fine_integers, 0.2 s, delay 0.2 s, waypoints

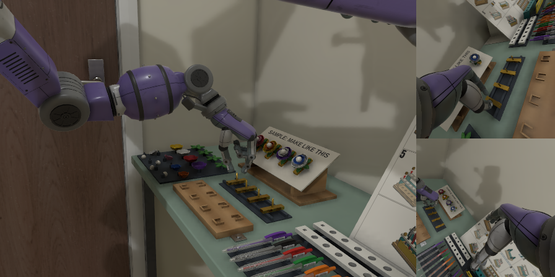R 493 -163 372, 0 0 -100, 95 30 0, 96, tips 15 -12 123, 21 106 124, 4 106 125, -13 107 122. L 568 184 45, 0 0 -100, -72 69 0, 6, tips 15 -31 124, 15 -62 125, 6 -44 74, -10 -40 66. Base. Camera 83 -458 339, 51 82 -27, 85 -53 1
49303,-16312,37184,-18621,-25301,40,9600,1498,-1198,12308,2109,10566,12423,397,10620,12530,-1253,10670,12162,56767,18427,4469,12381,-28842,24,645,1524,-3143,12410,1532,-6202,12527,629,-4373,7425,-1006,-3968,6557,0,0,0

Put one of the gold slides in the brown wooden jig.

49300,-16310,37188,-18813,-25221,65,9600,1493,-1193,12310,2112,10562,12425,394,10616,12531,-1256,10666,12164,56752,18464,3241,12511,-28828,-22,634,1525,-3133,12413,1581,-6225,12498,623,-4366,7481,-1008,-3967,6567,-59,62,-1
